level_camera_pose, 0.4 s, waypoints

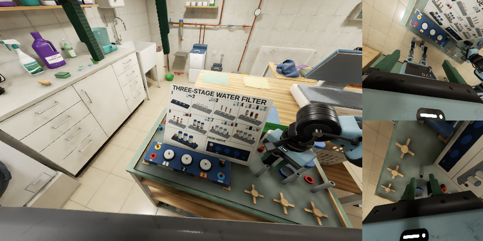R 323 416 202, 0 100 0, -47 0 88, 33. L -87 60 235, 8 100 -5, 100 -7 6, 110. Base. Head 3 45. Camera 1395, 0 71 71, 100 0 0
R581604300500600500453500588033 L478515309508600495600493506110 B500500500 E500500

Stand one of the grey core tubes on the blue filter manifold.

R581616299
